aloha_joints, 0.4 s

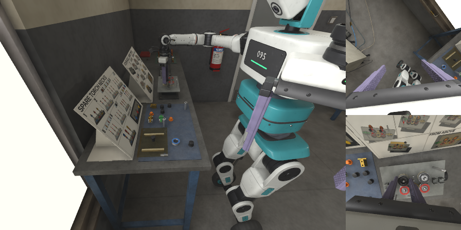R joints 71 73 -69 88 -96 94 33, 452 -479 106, -1 0 -100, -33 -94 0, 38. L joints 155 78 -119 117 -63 115 -89, 306 378 323, 0 0 -100, 76 -65 0, 128. Torso joints 377. Base. Camera 532 523 542, -11 -80 -59, -99 13 1
[2.698, 1.365, -2.076, 2.037, -1.093, 2.008, -1.559, 1.00, 1.247, 1.266, -1.199, 1.529, -1.670, 1.635, 0.579, 0.30, 0.377, 0.000, 0.000, 0.000]

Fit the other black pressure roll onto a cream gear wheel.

[2.698, 1.366, -2.076, 2.037, -1.093, 2.008, -1.559, 1.00, 1.235, 1.266, -1.203, 1.528, -1.673, 1.617, 0.578, 0.25, 0.377, 0.000, 0.000, 0.000]
